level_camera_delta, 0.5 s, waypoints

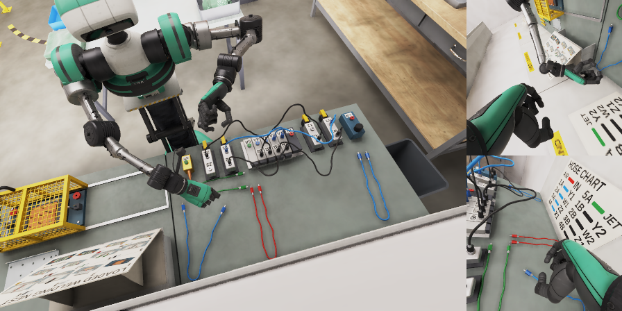R -172 804 252, 5 99 13, 93 0 -36, 11, tips 18 28 106, 18 65 108, 7 43 74, -10 40 66, -21 39 59. L -95 557 372, 32 26 -91, 94 0 33, 11, tips 17 -28 106, 17 -66 108, 6 -43 74, -10 -40 65, -21 -40 59. Base. Camera 992, -8 89 45, 100 9 0

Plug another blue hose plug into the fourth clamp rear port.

R500621499501500499501t501500500i500500500m500500500r500501500l500500500 L500500500500500500501t500500500i500499500m500500500r500499500l500500500 B500500500
